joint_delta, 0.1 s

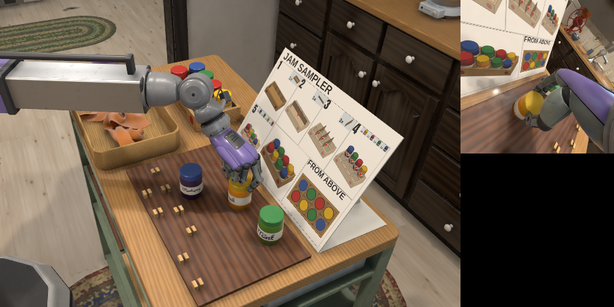R joints 49 92 261 -19 -60 33, 569 -668 86, 0 0 -100, 21 -98 0, 44, tips 15 16 122, 25 75 123, 6 76 123, -8 29 71, -17 31 62. Torso joints 640. Base. Camera 14 -1176 769, 55 55 -63, 71 -70 2

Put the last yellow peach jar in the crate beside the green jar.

R497520499502480496485t501520495i498487498m500488497r500499497l501500497 B500500500
